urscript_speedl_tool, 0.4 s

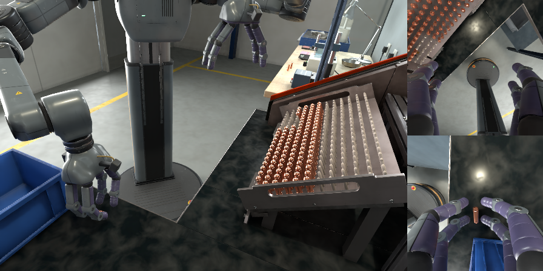R -229 512 474, 13 99 -4, -28 0 -96, 25, tips 22 -22 176, 22 22 176, -22 22 176, -22 -22 176. L 110 206 796, 0 100 0, -94 0 -35, 151, tips 22 88 176, 22 -88 176, -22 -88 176, -22 88 176. Camera 546, 3 51 86, 100 -7 0

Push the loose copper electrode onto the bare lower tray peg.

speedl(in_tool([-0.007, 0.002, 0.019, 0.00, 0.00, 0.00]), a=5) # right
rq_move(213) # right
set_thumb([0.000, 0.000, 0.000]) # right
set_index([0.000, 0.000, 0.000]) # right
set_middle([0.000, 0.000, 0.000]) # right
set_ring([0.000, 0.000, 0.000]) # right
speedl(in_tool([0.000, 0.000, 0.000, 0.00, 0.00, 0.00]), a=5) # left
rq_move(0) # left
set_thumb([0.000, 0.000, 0.000]) # left
set_index([0.000, 0.000, 0.000]) # left
set_middle([0.000, 0.000, 0.000]) # left
set_ring([0.000, 0.000, 0.000]) # left
